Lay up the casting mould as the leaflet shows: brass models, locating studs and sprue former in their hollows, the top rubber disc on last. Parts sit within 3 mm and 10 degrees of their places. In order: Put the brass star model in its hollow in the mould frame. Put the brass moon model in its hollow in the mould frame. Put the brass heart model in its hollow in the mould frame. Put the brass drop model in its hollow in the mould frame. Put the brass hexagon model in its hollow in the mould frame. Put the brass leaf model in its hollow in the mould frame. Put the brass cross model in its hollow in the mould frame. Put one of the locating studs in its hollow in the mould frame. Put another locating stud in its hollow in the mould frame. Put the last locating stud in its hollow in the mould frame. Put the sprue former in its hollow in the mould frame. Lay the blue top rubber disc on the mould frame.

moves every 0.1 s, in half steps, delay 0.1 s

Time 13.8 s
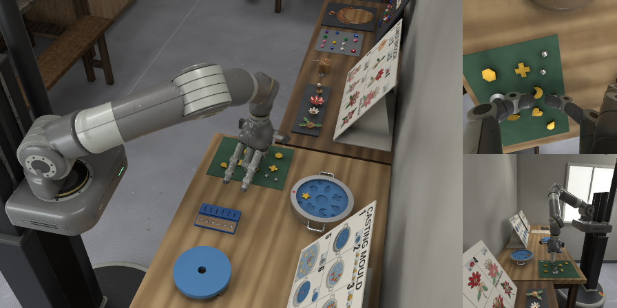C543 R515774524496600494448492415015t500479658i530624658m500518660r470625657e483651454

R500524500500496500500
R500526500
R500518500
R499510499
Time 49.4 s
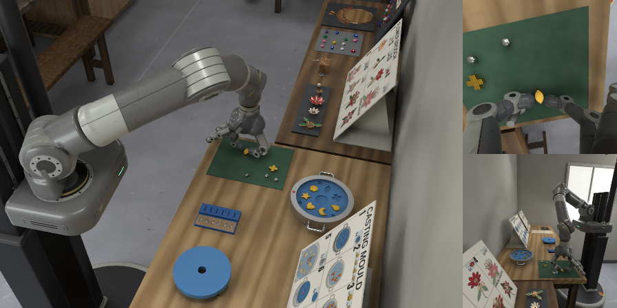C543 R508779545497600502414497551016t500479658i530625657m500518660r470625657e482651469

hold
Rt500504500m500496500
Rt500505500m500495500
Rm500495500
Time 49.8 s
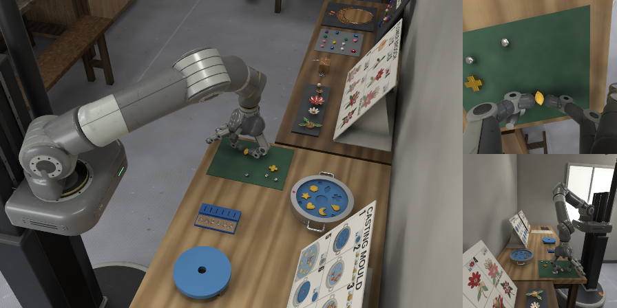C543 R508779545497600502414497551013t500480658i530625657m500517660r470625657e482652469

Rt500504500m500495500
Rt500500499i500499501m500497498r500499501
Ri500495504r500495504
Ri500494505r500493506
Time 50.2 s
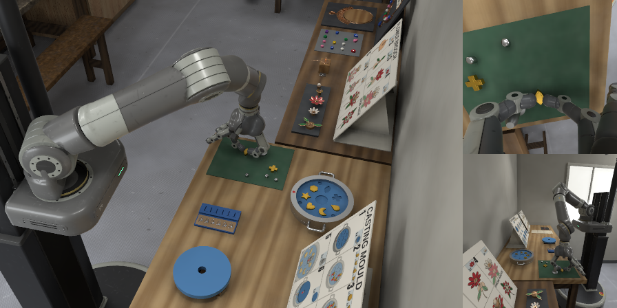C543 R508779545497600502414497551009t500482658i530624657m500514661r470624657e482651469

Rt500501499i500493506r500493506
R500500500t500502499i500492506m500497499r500493506
hold
Ri500496503r500498501
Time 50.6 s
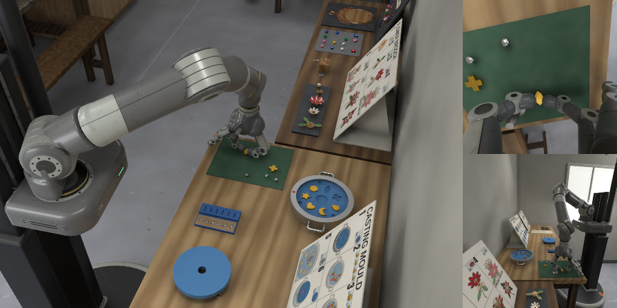C543 R508779545497600502414497551010t500481658i530616664m500514660r470617664e482652469

R500498500i500496502r500501499
R500486500
R503472494
R512462475500502500500
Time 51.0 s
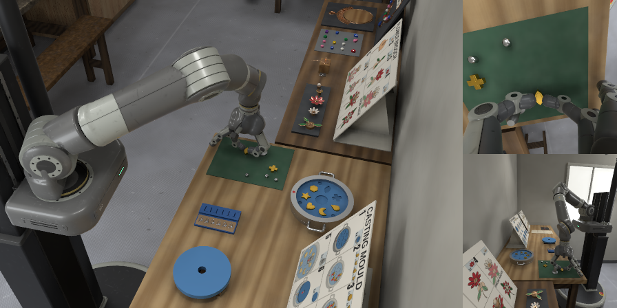C543 R509777545497600502414497551009t500481658i530610667m500514660r470613667e482651469

R522460451500504500500
R540464426501506501500
R553470408501508501500e497486425
R565478404499510501500e500496428
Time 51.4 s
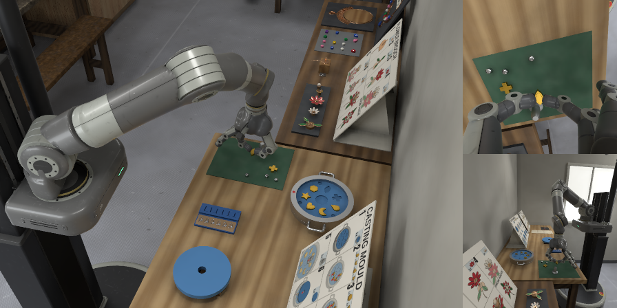C543 R515769532497600502416497554009t500481658i530610667m500514660r470613667e480645460

R574484409499510501500
R582490418500510500500
R590492424500510500500
R597494434500510500500
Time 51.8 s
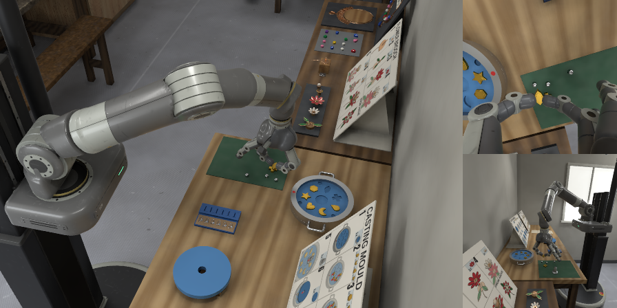C543 R532766513497600503420496560009t500481658i530610667m500514660r470613667e480645446

R603498445499508499500e523556481
R608504457499508499500e530578488
R610506464499510499500e531590501
R592510475499508499500e525580515
